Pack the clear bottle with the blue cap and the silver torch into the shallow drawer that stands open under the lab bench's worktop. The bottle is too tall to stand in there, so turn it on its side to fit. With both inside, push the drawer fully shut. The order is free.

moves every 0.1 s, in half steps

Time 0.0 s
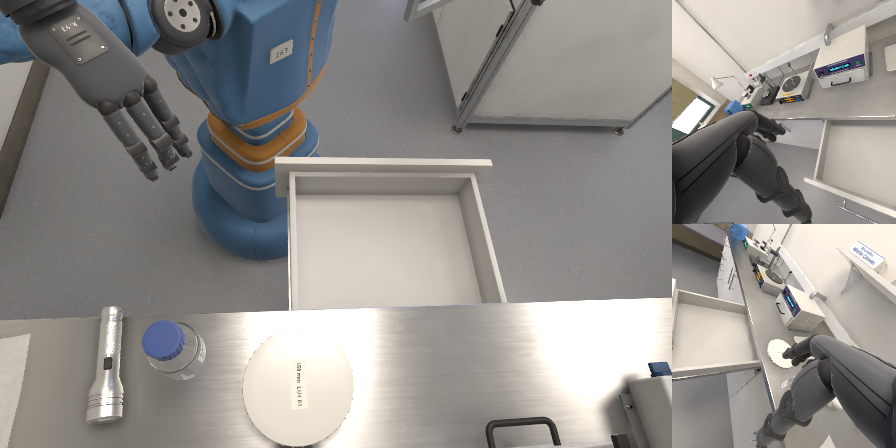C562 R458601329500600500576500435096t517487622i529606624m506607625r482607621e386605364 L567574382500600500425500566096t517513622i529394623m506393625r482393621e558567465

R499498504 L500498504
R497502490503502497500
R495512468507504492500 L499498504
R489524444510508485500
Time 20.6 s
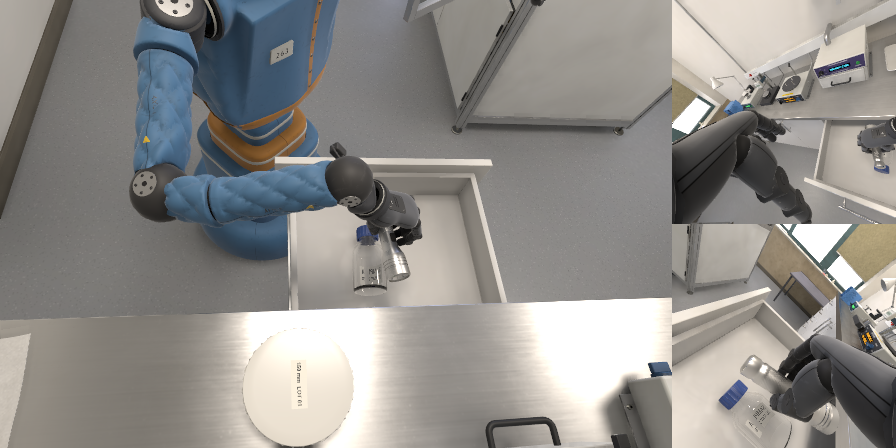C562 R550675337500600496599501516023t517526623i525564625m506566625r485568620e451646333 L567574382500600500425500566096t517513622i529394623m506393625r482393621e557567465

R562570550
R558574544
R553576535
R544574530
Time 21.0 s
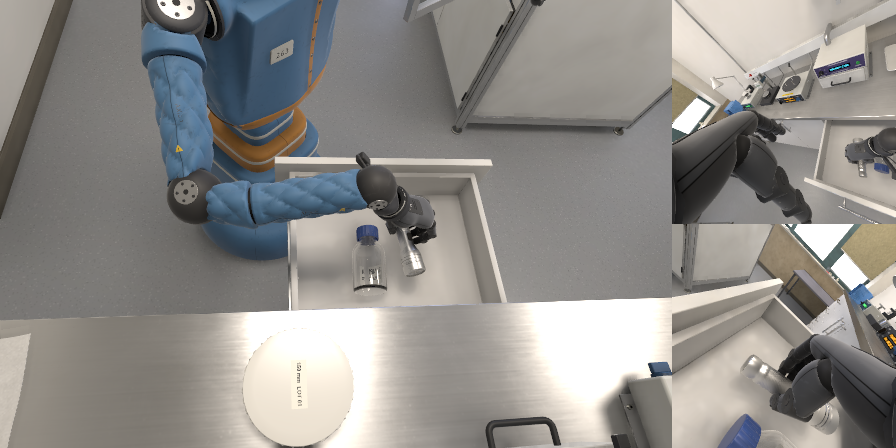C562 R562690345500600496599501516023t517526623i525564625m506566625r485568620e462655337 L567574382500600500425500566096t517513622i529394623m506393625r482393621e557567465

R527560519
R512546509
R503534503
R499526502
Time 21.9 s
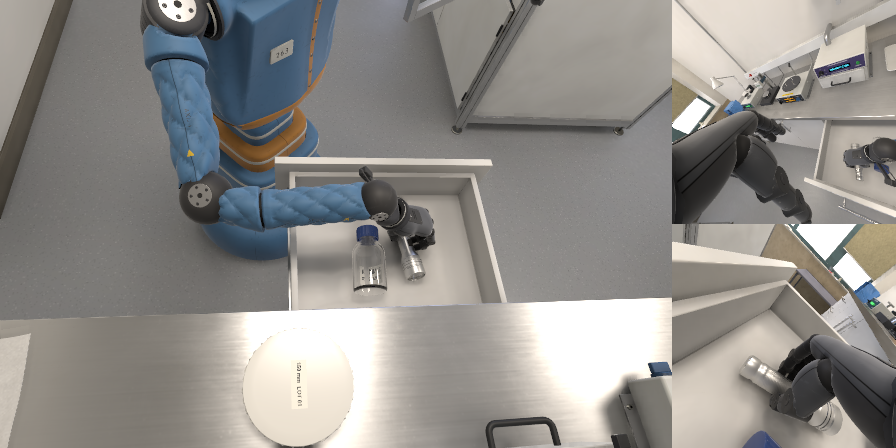C562 R566704347501600496599500517022t517526623i525564625m506565624r486568620e465661341 L567574382500600500425500566096t517513622i529394623m506393625r482393621e557567465

Rt502521494i499487496m500493498r500499500
Rt500507499i500496499m500497499
R499498502t500499500i500501500m500501500r500501500
R497496501t500499500i500501500m500501500r500502500
R497492501t500499500i500502500m500502500r500503500e503490497
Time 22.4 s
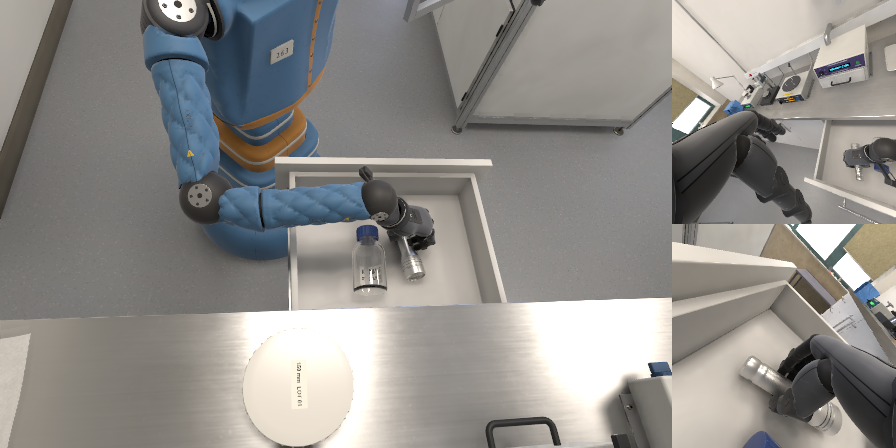C562 R566703347501600496599500517026t517524624i525565625m506566624r485568620e465661341 L567574382500600500425500566096t517513622i529394623m506393625r482393621e557567465

R499478504t500498500i500502500m500502500r500503500
R500458506497500501500t500495500i501507500m500506500r499506500
R500438511495500502500t500490500i501512500m500512500r499511501
R504422519495500502500t500488500i501515500m500514500r499513501
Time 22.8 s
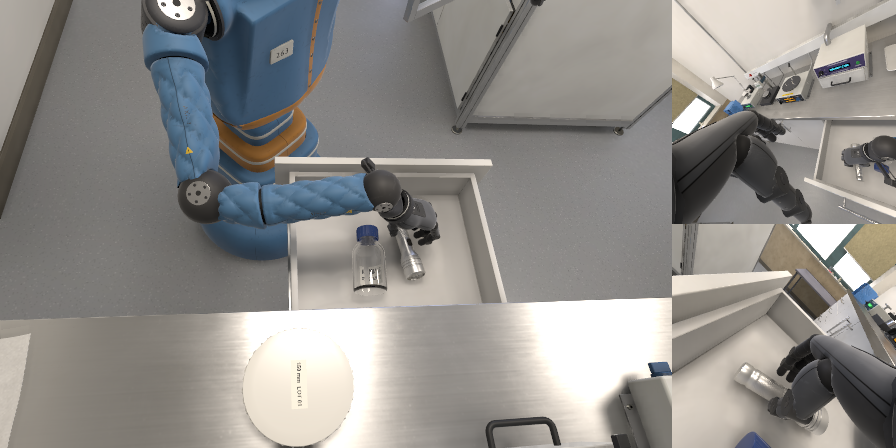C562 R566696348500600494599501517038t517518624i526573625m506573625r485576620e466657339 L567574382500600500425500566096t517513622i529394623m506393625r482393621e557567465

R505414536495500502500t500492500
R506412556493500502500r500503500
R510424575492500503500
R513440589492500505500
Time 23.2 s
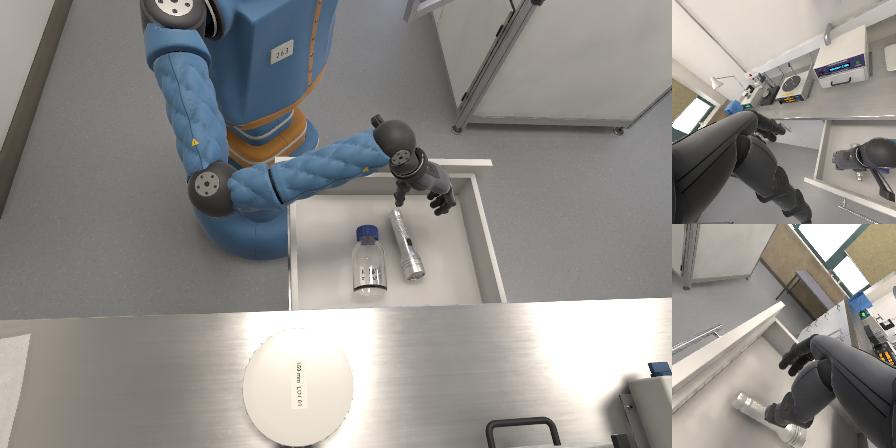C562 R567678359498599490599503517056t517511624i527583625m506583625r484584621e473649339 L567574382500600500425500566096t517513622i529394623m506393625r482393621e557567465

R518460599490500505500r500499500
R519474606485500505500e574472530
R523490607480498507500
R525502608477498509500
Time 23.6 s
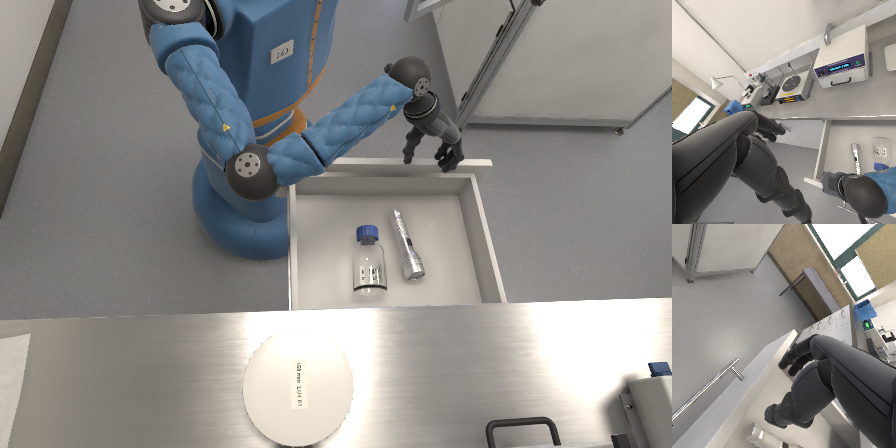C562 R572672381494597478598510516056t517510624i527583625m506583625r484583621e489643346 L567574382500600500425500566096t517513622i529394623m506393625r482393621e557567465

R525522604477500510500
R524540593475500510500
R520560565478500507500
R512570537485498505500
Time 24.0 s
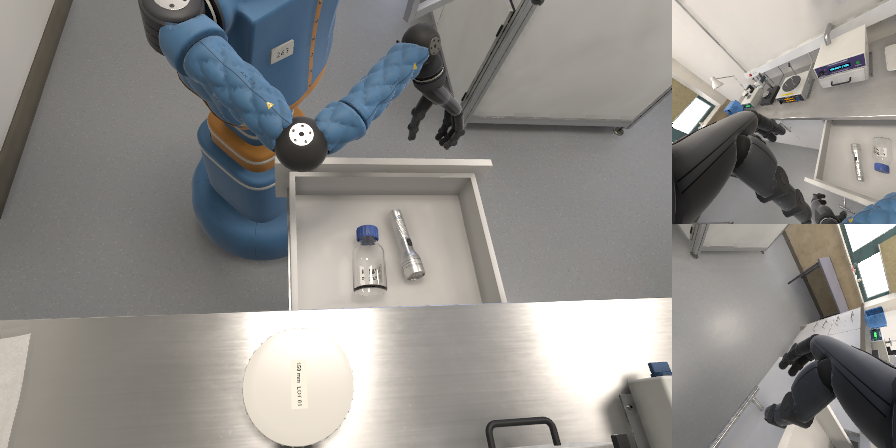C562 R577679398487592463597519514056t517510624i527583625m506583625r484583621e506643360 L568574382500600500425500566096t517513622i529394623m506393625r482393621e557567465

R506560513492498503500
R502538501e500514504
R498518499
hold
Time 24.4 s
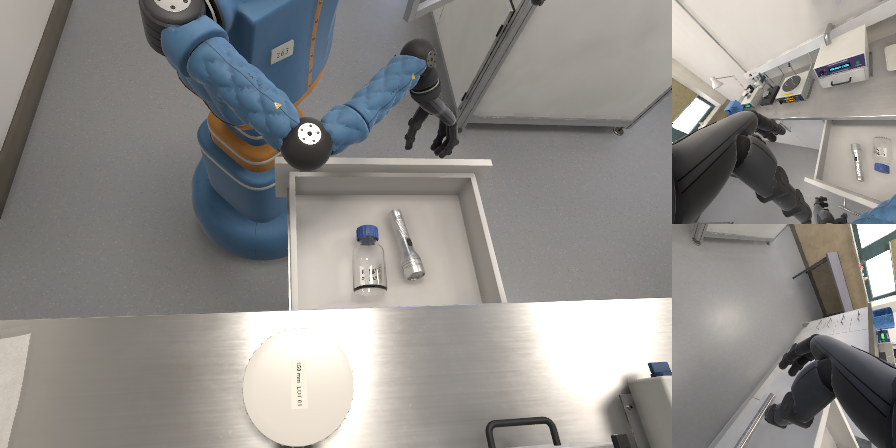C562 R578690401485589458597522513056t517510624i527583625m506583625r484583621e507647362 L568574382500600500425500566096t517513622i529394623m506393625r482393621e557567465

hold
hold
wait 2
R496498499
hold
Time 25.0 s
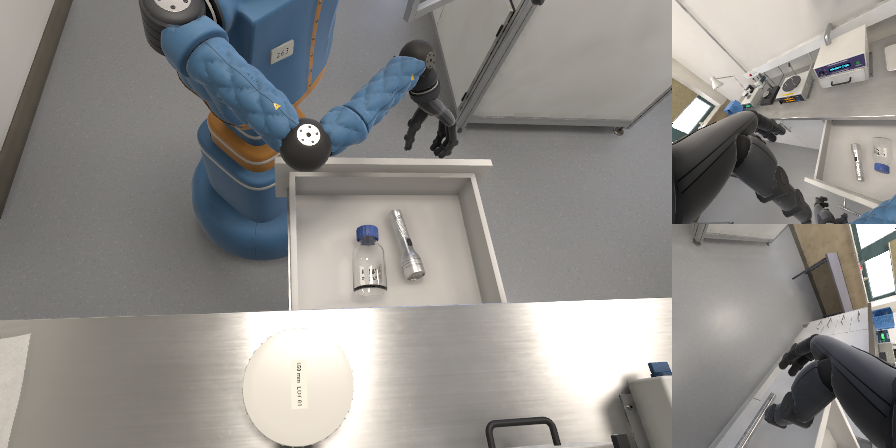C562 R578691400486590458597522514056t517510624i527583625m506583625r484583621e507647362 L568574382500600500425500566096t517513622i529394623m506393625r482393621e557567465

R498498499
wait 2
R499496485498500499500
R500496466496500500500
R499498457496500500500
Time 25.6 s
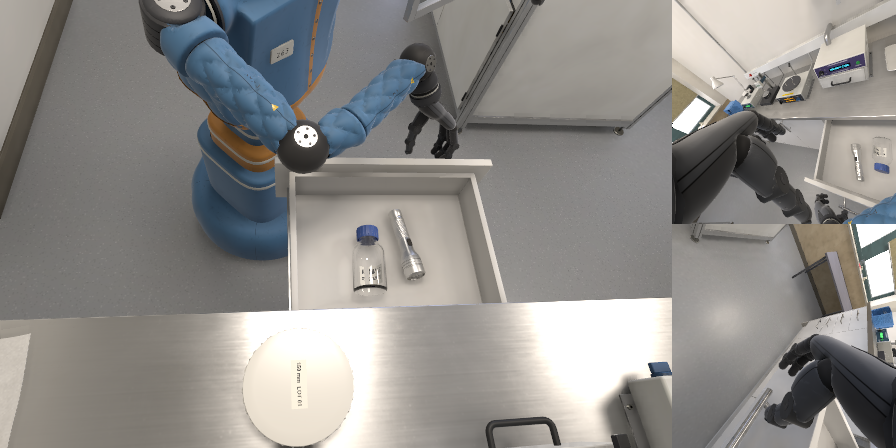C562 R578691396486589456597522513056t517510624i527583625m506583625r484583621e505646360 L568574382500600500425500566096t517513622i529394623m506393625r482393621e557567465

R501498453494500500500
R502500443487500499500
R504500422483500500500
R503500413481500499500
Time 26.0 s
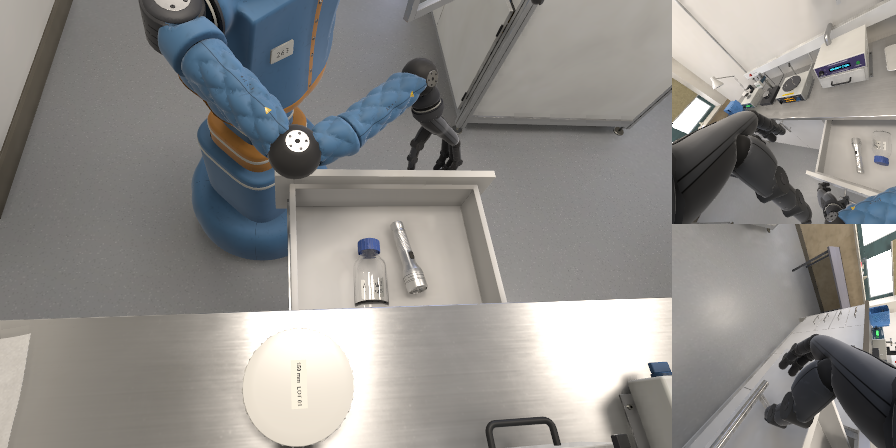C562 R579691386486586451596523513056t517510624i527583625m506583625r484583621e502645356 L568574382500600500425500566096t517513622i529394623m506393625r482393621e557567465

R505502410479500498500
R503502407477498498500
R503502407477498500500e480486480
R503502407477500500500
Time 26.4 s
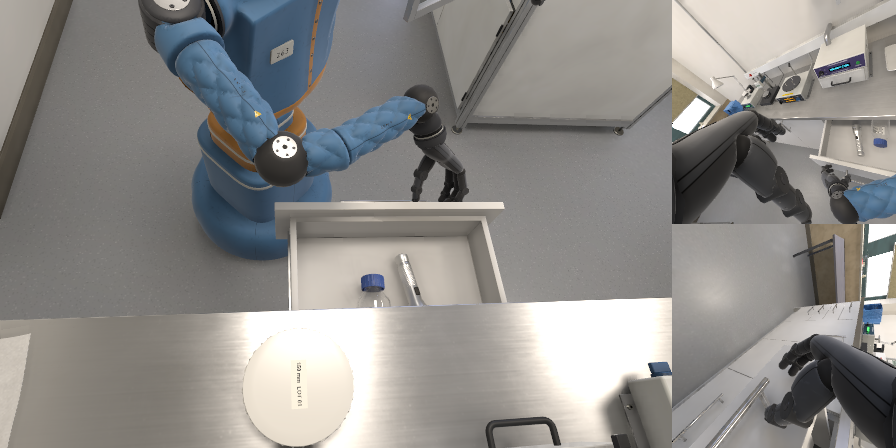C562 R580692363487576436596525511056t517510624i527583625m506583625r484583621e497643351 L568574382500600500425500566096t517513622i529394623m506393625r482393621e557567465

R503502409477500500500
R503502409478500500500
R505502410478498500500
R505504410477498500500
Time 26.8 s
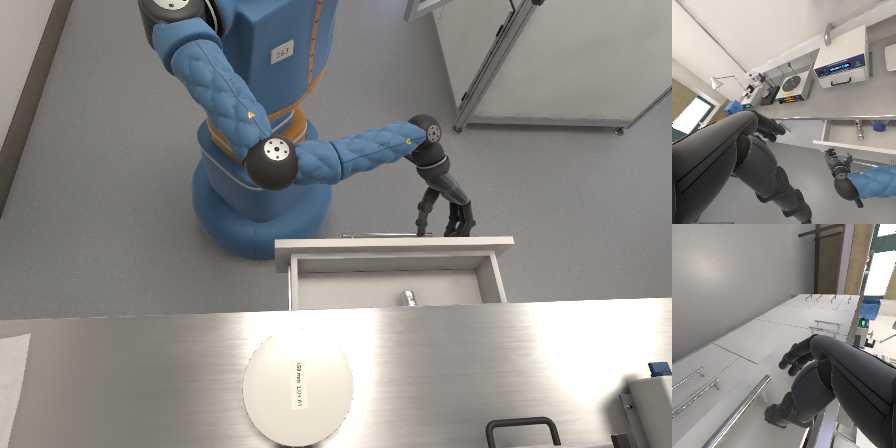C562 R581693345487566426596527507056t517510624i527583625m506583625r484584621e493642348 L568574382500600500425500566096t517513622i529394623m506393625r482393621e557567465

R503504409479500498500
R502502411479500498500e495498496
R502502411478500500500
R504502412478498500500
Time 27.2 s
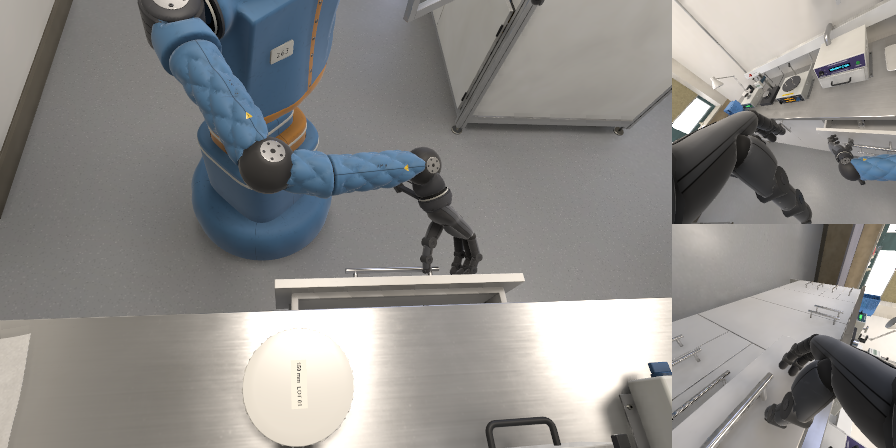C562 R582694322488550414596528503056t517510624i527583625m506583625r484584621e492642347 L568574382500600500425500566096t517513622i529394623m506393625r482393621e557567465

R503502413481498499500
R501502423483500500500
R501500436485500501500r500499500
R503500454487500499500
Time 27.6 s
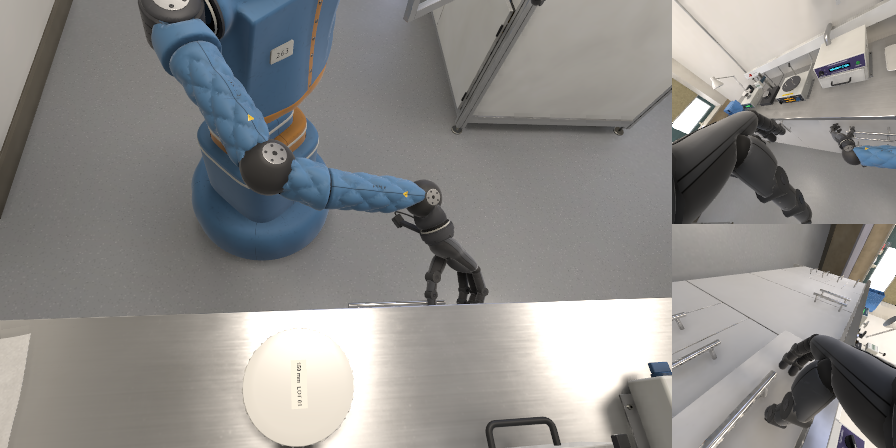C562 R583695304488538408596529500056t517510624i527583625m506583625r484583621e492644348 L568574382500600500425500566096t517513622i529394623m506393625r482393621e557567465

R502500467492500499500
R501498475494498500500
R499498480494498500500
R500498483
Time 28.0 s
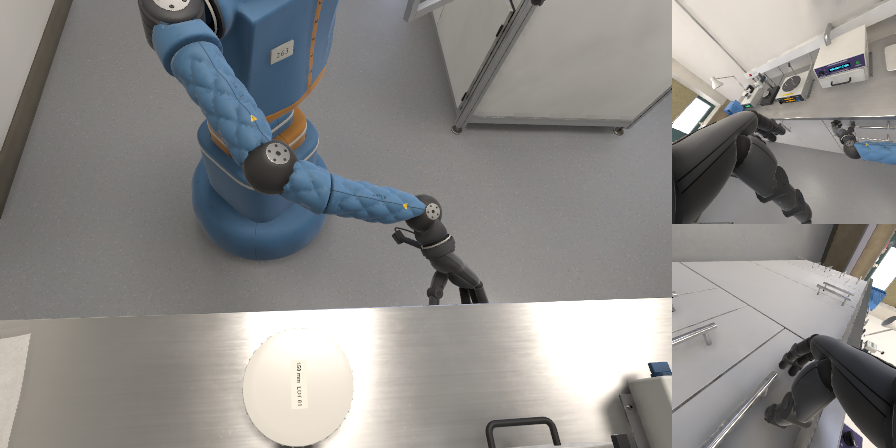C562 R583695297489533406596529499056t517510624i527583625m506583625r484583621e493645349 L567574382500600500425500566096t517513622i529394623m506393625r482393621e557567465

R501498485496500500500r500501500
R497496486
Rr500505501
hold
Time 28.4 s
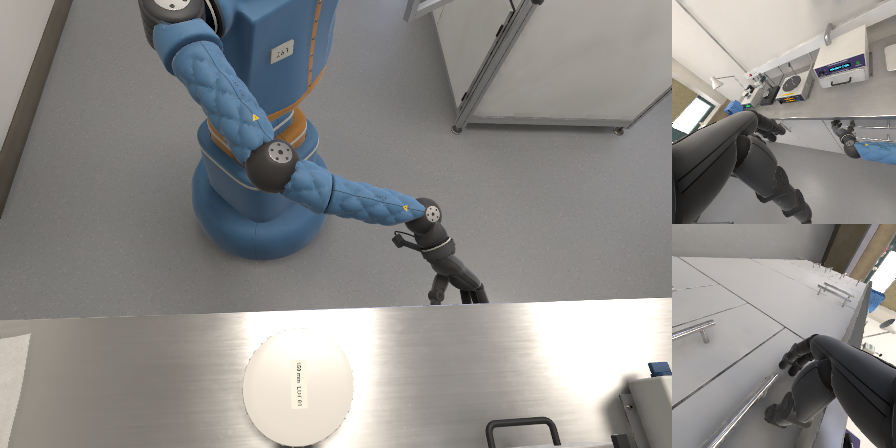C562 R584695296490531405596529500056t517510624i527583625m506583625r485579620e494646349 L568574382500600500425500566096t517513622i529394623m506393625r482393621e557567465

Rr499507502
R493494491t500497500i500503500m500503500r499510501
R493492506t500491500i501509500m500509500r499513501
R493490525t500486500i501514500m500514500r498521500
R493488551t500487500i501512500m500513500r498523499e501490498
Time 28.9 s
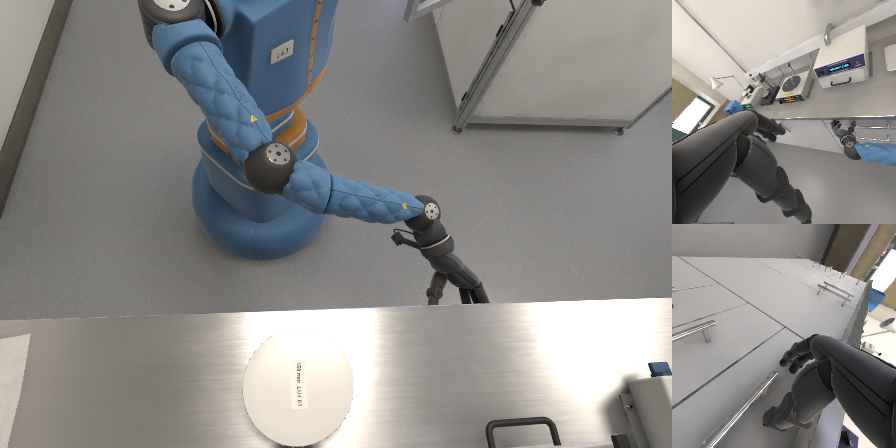C562 R583695298489531405596529499072t517503624i528592625m506591625r483592621e493646349 L568574382500600500425500566096t517513622i529394623m506393625r482393621e557567464

R493484574r499510500
R493482585m500503500r500501500
R495484586r500495501
R496486578
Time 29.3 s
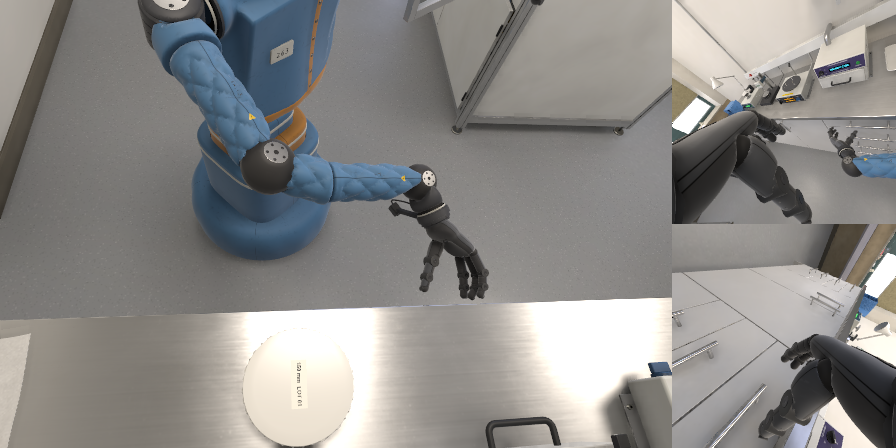C562 R582692315489531406596529499088t517494624i528599625m506599625r483601621e492644348 L567574382500600500425500566096t517513622i529394623m506393625r482393621e557567465

R496488567r500498500
R496490550
R496492533
R496494516
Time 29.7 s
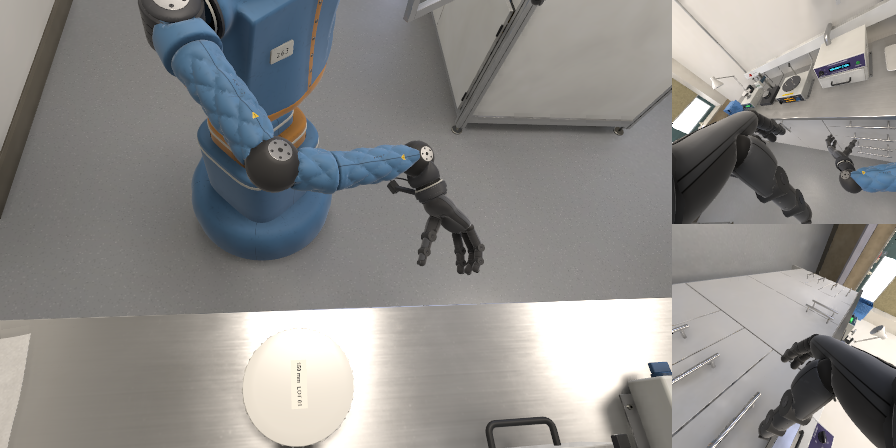C562 R582690327489531406596529498088t517494624i528599625m506599625r483599621e494644349 L568574382500600500425500566096t517513622i529394623m506393625r482393621e557567465

R498496506
hold
hold
hold
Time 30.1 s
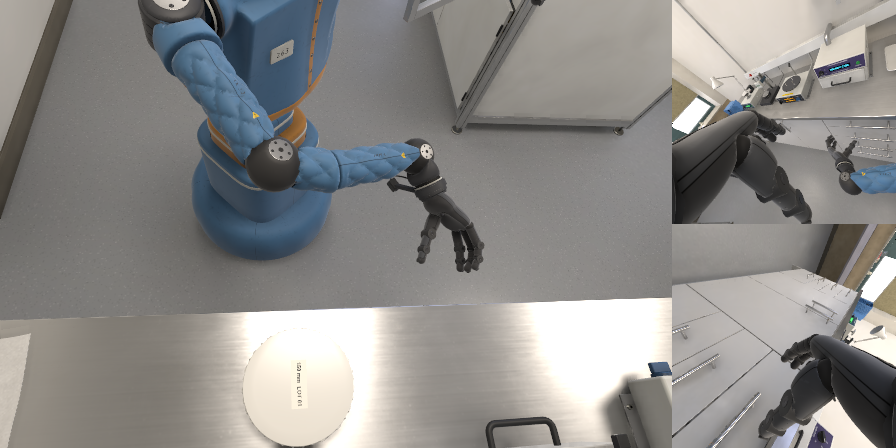C562 R582690327489531406596529498088t517494624i528599625m506599625r483599621e494644349 L568574382500600500425500566096t517513622i529394623m506393625r482393621e557567465

hold
hold
hold
hold
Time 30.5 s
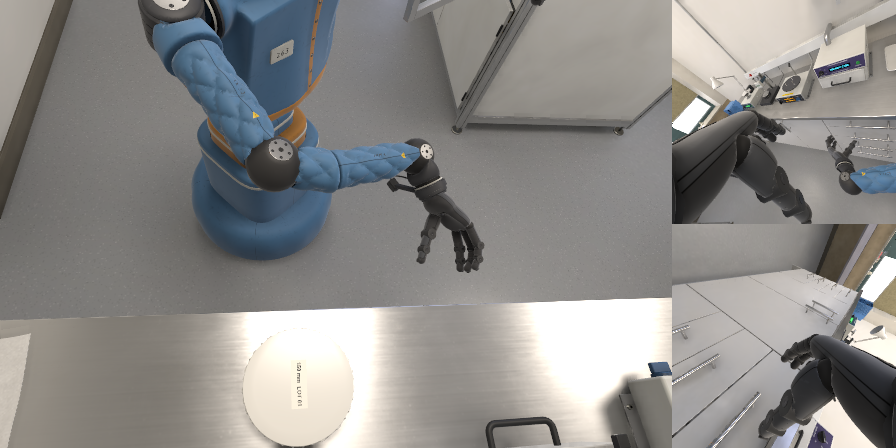C562 R582690327489531406596529498088t517494624i528599625m506599625r483599621e494644349 L568574382500600500425500566096t517513622i529394623m506393625r482393621e557567465

done
